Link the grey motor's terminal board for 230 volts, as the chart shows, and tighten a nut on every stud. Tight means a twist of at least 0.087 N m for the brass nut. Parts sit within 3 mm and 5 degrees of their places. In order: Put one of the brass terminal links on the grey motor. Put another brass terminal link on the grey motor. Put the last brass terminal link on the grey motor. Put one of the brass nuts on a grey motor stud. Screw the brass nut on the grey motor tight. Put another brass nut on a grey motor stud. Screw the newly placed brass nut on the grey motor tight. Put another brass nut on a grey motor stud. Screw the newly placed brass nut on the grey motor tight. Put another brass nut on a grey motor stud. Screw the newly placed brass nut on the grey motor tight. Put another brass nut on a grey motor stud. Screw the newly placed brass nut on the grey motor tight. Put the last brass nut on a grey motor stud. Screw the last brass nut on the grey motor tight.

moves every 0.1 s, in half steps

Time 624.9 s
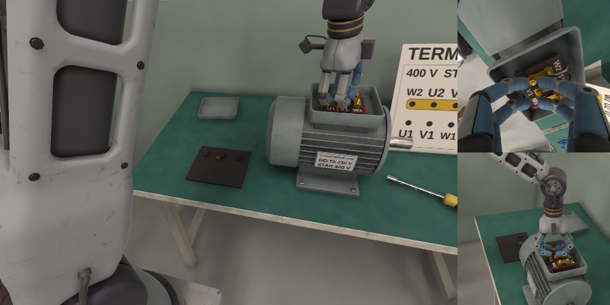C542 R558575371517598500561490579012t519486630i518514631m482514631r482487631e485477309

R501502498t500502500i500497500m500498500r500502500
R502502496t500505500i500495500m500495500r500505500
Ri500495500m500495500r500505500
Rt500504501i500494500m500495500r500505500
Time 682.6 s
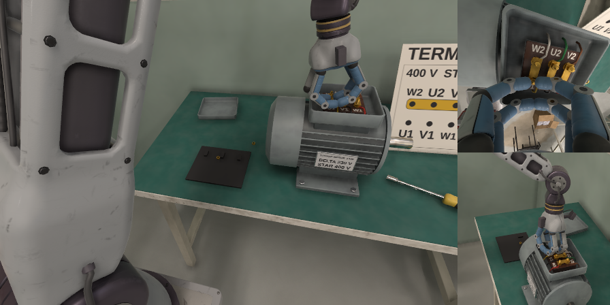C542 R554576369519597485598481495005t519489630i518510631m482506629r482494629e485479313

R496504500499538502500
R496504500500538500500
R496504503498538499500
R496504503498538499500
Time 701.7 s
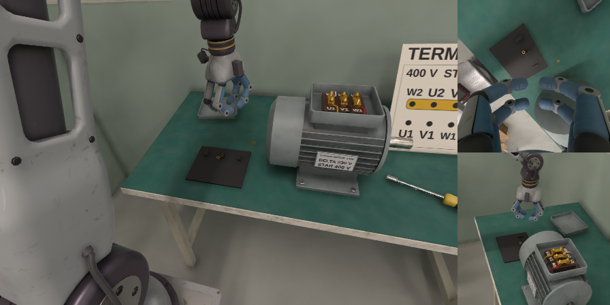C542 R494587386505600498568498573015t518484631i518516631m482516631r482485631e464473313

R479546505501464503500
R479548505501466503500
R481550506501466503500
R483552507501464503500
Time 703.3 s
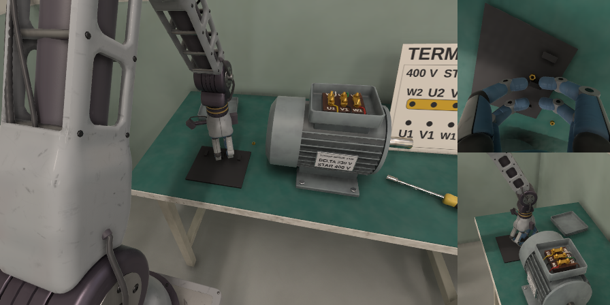C542 R486626388500600500482500598015t518484631i518516631m482516631r482485631e470487336

hold
hold
hold
R501508498500498500500
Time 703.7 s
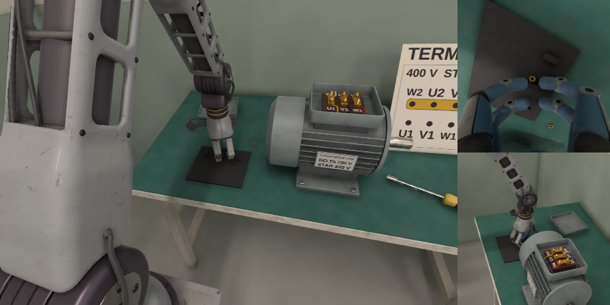C542 R486627389500600500480500598015t518484631i518516631m482516631r482485631e470487336

R503518499500494500500
R503522499
R502518501500496500500
hold
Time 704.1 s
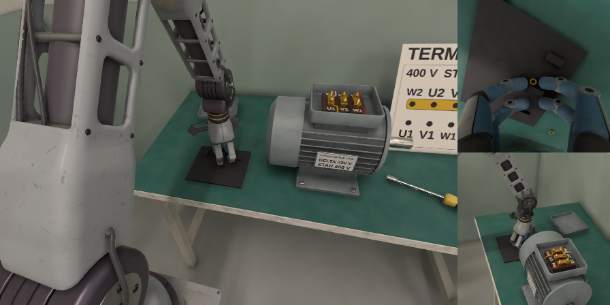C542 R486631388500600500476500597015t518484631i518516631m482516631r482485631e471490339

R500502500
hold
hold
hold
R500502500
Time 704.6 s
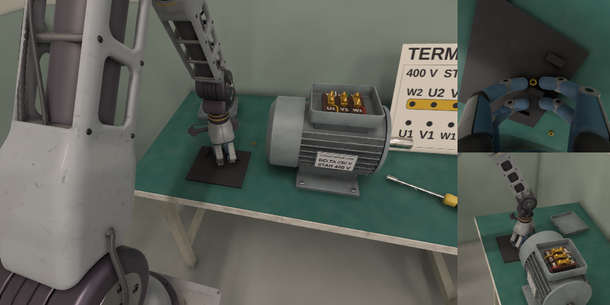C542 R486631388500600500476500597015t518484631i518516631m482516631r482485631e471490339

hold
R500502500
R500502500
hold
R500502500
R500504500
hold
R500502500
hold
Rt501500500
hold
Rt500502500i500499500m500499500r500501500
Rt500505500i500495500m500495500r500505500
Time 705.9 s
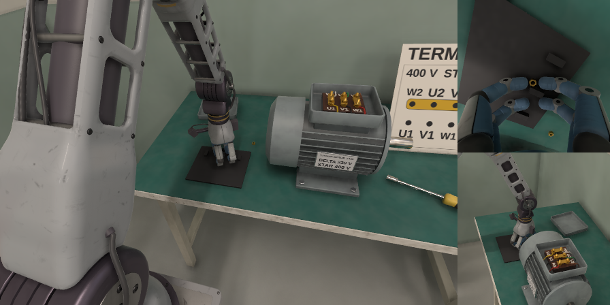C542 R486632389500600500476500597015t519485630i518515630m482515630r482485630e471490339

hold
Rt500504500i500495500m500495500r500505500
Rt500503500i500498500m500495500r500505500
Rt500498500i500501500m500495500r500505500
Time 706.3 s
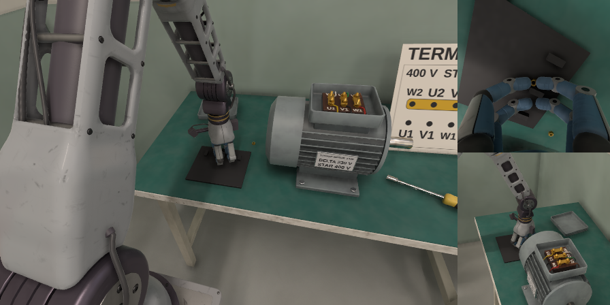C542 R486632389500600500476500597006t519489631i518511631m482510630r482490630e471490339

Rm500495500r500505500
Rt500500499i500498499m500499499r500501499
Rt500504499i500495498m500497498r500503498
Rt500505498i500494497m500496497r500504497
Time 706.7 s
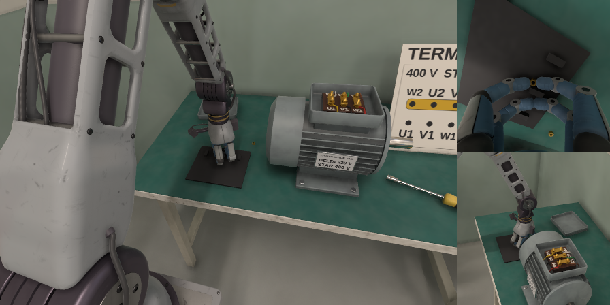C542 R486632389500600500476500597006t519489630i518511630m482507630r482493630e471490339

R500502500
Rt500503499
hold
hold
R500496500
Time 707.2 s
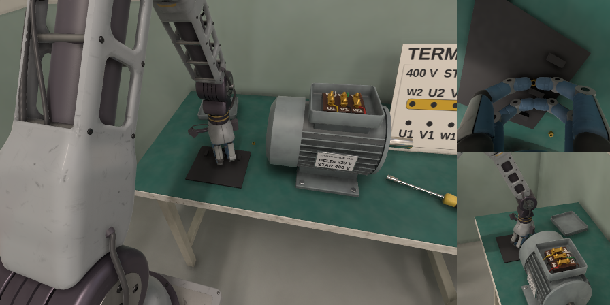C542 R486632389500600500476500597005t519489630i518511630m482506629r482494629e471490339

R500492500
R500488500
R500486500
R500482500
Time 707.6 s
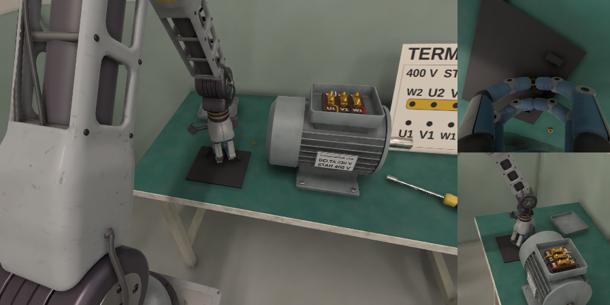C542 R486629388500600500476500597005t519490630i518510630m482506629r482494629e470489338

R500482500
R498482499
R498484499
R500488500
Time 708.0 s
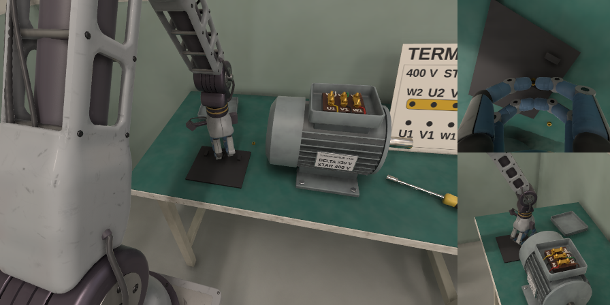C542 R486626388500600500476500597005t519490630i518510630m482506629r482494629e469487335

hold
hold
hold
R500498500500502500500t500504498i500495498
R500492500
